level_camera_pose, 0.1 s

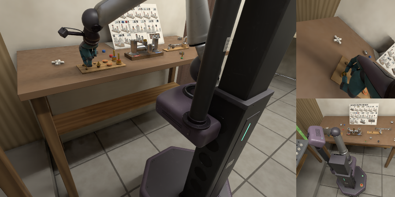R -266 288 717, 0 100 1, -57 0 82, 5, tips 18 32 106, 18 59 109, 6 44 65, -10 42 58, -22 41 52. Base. Camera 1151, 3 53 85, 100 -5 0
R433572429500600501443500582005t500500500i500500500m500500500r500500500l500500500 B500500500

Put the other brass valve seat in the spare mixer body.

R436565432500600501443500582000t500502499i501495497
